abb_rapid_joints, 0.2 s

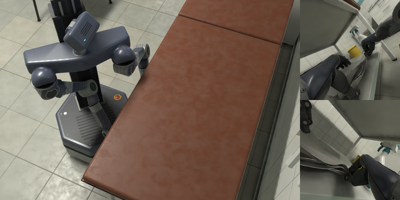R joints 73 -45 -53 58 -68 37 8, 402 152 246, 61 29 -74, 67 32 68, 1, tips 18 35 126, 20 52 126, 4 51 125, -13 47 122, -27 49 109. L joints -42 -56 20 81 15 50 9, 260 294 263, 65 -17 -74, -71 19 -67, 81, tips 16 2 122, 21 -94 126, 4 -94 125, -13 -95 122, -28 -96 107. Torso joints 120. Camera 1214 -85 2073, -53 21 -82, 36 93 0
T_ROB_R: MoveAbsJ [72.8,-44.7,-52.9,58.2,-68.1,37.3,8.4], vmax, fine, tool0;
T_ROB_R: g_MoveTo 1.5;
T_ROB_R: Set_thumb [17.6,34.9,126.1];
T_ROB_R: Set_index [19.7,52.1,126.1];
T_ROB_R: Set_middle [4.4,50.7,125.5];
T_ROB_R: Set_ring [-12.5,47.2,121.6];
T_ROB_R: Set_little [-27.4,48.9,109.4];
T_ROB_L: MoveAbsJ [-42.0,-56.4,19.9,80.8,15.2,49.9,9.4], vmax, fine, tool0;
T_ROB_L: g_MoveTo 80.9;
T_ROB_L: Set_thumb [16.5,1.8,122.3];
T_ROB_L: Set_index [21.3,-93.9,125.8];
T_ROB_L: Set_middle [4.0,-94.2,125.3];
T_ROB_L: Set_ring [-12.6,-94.8,121.7];
T_ROB_L: Set_little [-28.0,-95.9,106.7];
Set_torso [120.1];

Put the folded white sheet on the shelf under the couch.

T_ROB_R: MoveAbsJ [72.8,-44.7,-52.9,58.3,-68.1,37.2,8.4], vmax, fine, tool0;
T_ROB_R: g_MoveTo 0.0;
T_ROB_R: Set_thumb [17.0,58.1,118.0];
T_ROB_R: Set_index [19.3,37.3,120.3];
T_ROB_R: Set_middle [4.7,45.4,122.8];
T_ROB_R: Set_ring [-11.7,44.6,120.4];
T_ROB_R: Set_little [-27.0,49.2,109.3];
T_ROB_L: MoveAbsJ [-41.8,-56.5,19.7,80.9,15.2,49.9,9.3], vmax, fine, tool0;
T_ROB_L: g_MoveTo 90.4;
T_ROB_L: Set_thumb [16.4,10.8,120.5];
T_ROB_L: Set_index [21.4,-94.0,125.8];
T_ROB_L: Set_middle [4.2,-94.6,125.4];
T_ROB_L: Set_ring [-12.5,-94.4,121.6];
T_ROB_L: Set_little [-28.0,-95.8,106.7];
